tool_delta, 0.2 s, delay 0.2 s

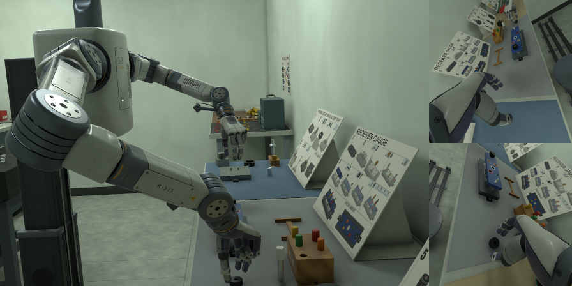R 23 435 933, 0 100 0, 52 0 85, 44, tips 15 17 125, 24 76 125, 7 77 126, -10 40 66, -22 39 59. L 46 312 1613, 0 100 0, -41 0 91, 68, tips 15 -5 124, 23 -88 125, 6 -88 125, -10 -40 65, -22 -39 59. Base. Camera 475, -1 16 99, 100 5 0

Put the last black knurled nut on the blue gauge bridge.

R501501514501501499489t500506500i500496500m500494500r500500500l500500500 L500500500500500500499t500500500i500500500m500500500r500500500l500500499 B500500500
